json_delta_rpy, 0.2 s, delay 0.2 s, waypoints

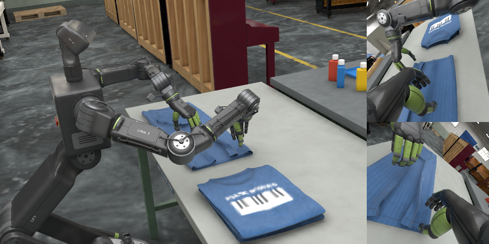R 563 -232 860, 1 1 -100, 15 99 1, 47, tips 15 15 124, 21 77 126, 4 78 126, -13 78 121, -28 81 109. L 395 -111 881, -1 1 -100, -61 79 1, 47, tips 15 -16 124, 21 -78 125, 4 -78 125, -13 -78 122, -28 -81 109. Base. Camera -88 -1674 1611, 27 88 -39, 94 -33 -9

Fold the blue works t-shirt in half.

{"right": {"position": {"x": 4.3, "y": 0.1, "z": -2.6}, "rotation": {"roll": -0.1, "pitch": 0.0, "yaw": 5.2}, "thumb": {"thumb_x": 0.1, "thumb_y": 0.0, "thumb_z": 0.0}, "index": {"index_x": 0.0, "index_y": 0.1, "index_z": 0.0}, "middle": {"middle_x": 0.0, "middle_y": -0.3, "middle_z": -0.1}, "ring": {"ring_x": 0.4, "ring_y": 0.0, "ring_z": 0.0}, "little": {"little_x": 0.1, "little_y": 0.2, "little_z": 0.0}}, "left": {"position": {"x": 0.6, "y": -29.7, "z": -4.7}, "rotation": {"roll": -0.4, "pitch": -0.2, "yaw": -7.8}, "thumb": {"thumb_x": 0.1, "thumb_y": 0.1, "thumb_z": 0.0}, "index": {"index_x": 0.0, "index_y": -0.1, "index_z": 0.0}, "middle": {"middle_x": 0.0, "middle_y": -0.1, "middle_z": 0.0}, "ring": {"ring_x": 0.0, "ring_y": -0.1, "ring_z": 0.0}, "little": {"little_x": 0.0, "little_y": -0.2, "little_z": 0.0}}, "base": {"forward": -0.1, "left": 0.1, "turn_left": 0.0}}
